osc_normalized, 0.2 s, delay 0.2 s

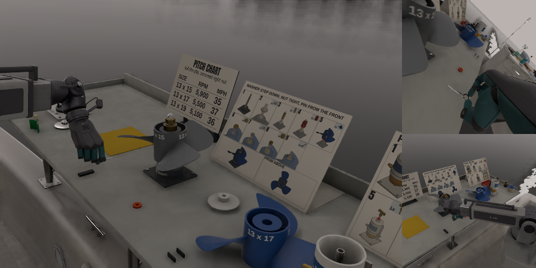R 547 -66 902, 0 0 -100, -34 -94 0, 0, tips 18 36 104, 20 58 104, 7 33 70, -8 28 64, -17 31 56. Base. Camera -207 -883 1470, 79 48 -39, 53 -85 4

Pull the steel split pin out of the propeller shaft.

[0.005, 0.001, -0.140, 0.000, 0.000, 0.000, 0.99, 0.000, 0.000, 0.000, 0.000, 0.000, 0.000, 0.000, 0.000, 0.000, 0.000, 0.000, 0.000, 0.000, 0.000, 0.000, 0.000, 0.000, 0.000]
